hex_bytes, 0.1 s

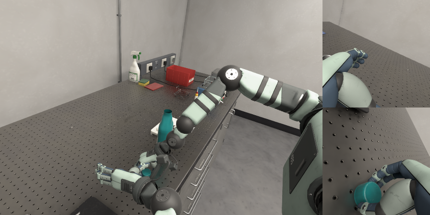R -5 600 532, 0 100 2, -100 0 3, 32, tips 13 15 104, 21 59 106, 5 61 105, -8 34 51. L -73 428 408, -14 33 93, 99 1 14, 81, tips 12 31 89, 18 -110 89, 3 -111 91, -11 -111 88. Camera 620, 5 48 88, 100 -9 0

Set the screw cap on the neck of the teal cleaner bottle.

800800800800800800C8C8008008007FD7FF7F28008008008008007EC800800800800800800000800800800800800800800800800800800800
